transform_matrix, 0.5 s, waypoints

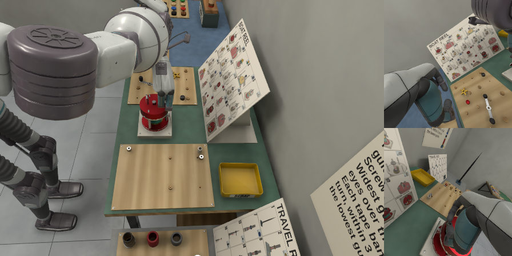R 645 -8 107, 0 0 -100, 4 -100 0, 1, tips 20 41 132, 29 72 135, 8 54 81. L 607 304 187, 0 0 -100, -100 0 0, 13, tips 24 -35 134, 26 -81 135, 9 -54 93. Base. Camera 643 -603 728, 11 62 -78, 99 -7 8
right matrix: 0.999 0.040 0.005 0.645 0.040 -0.999 0.002 -0.008 0.005 -0.002 -1.000 0.107; gripper: 0.001; thumb: 0.020 0.041 0.132; index: 0.029 0.072 0.135; middle: 0.008 0.054 0.081
left matrix: -0.004 -1.000 -0.004 0.607 -1.000 0.004 -0.005 0.304 0.005 0.004 -1.000 0.187; gripper: 0.013; thumb: 0.024 -0.035 0.134; index: 0.026 -0.081 0.135; middle: 0.009 -0.054 0.093
base: 0.000 0.000 0.000

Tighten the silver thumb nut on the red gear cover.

right matrix: 0.999 0.040 0.003 0.643 0.040 -0.999 0.003 -0.008 0.003 -0.003 -1.000 0.106; gripper: 0.009; thumb: 0.021 0.035 0.132; index: 0.029 0.078 0.135; middle: 0.008 0.054 0.082
left matrix: -0.013 -1.000 -0.002 0.606 -1.000 0.013 -0.007 0.304 0.007 0.002 -1.000 0.188; thumb: 0.024 -0.034 0.133; index: 0.026 -0.082 0.135; middle: 0.009 -0.054 0.092
base: -0.001 0.000 0.000
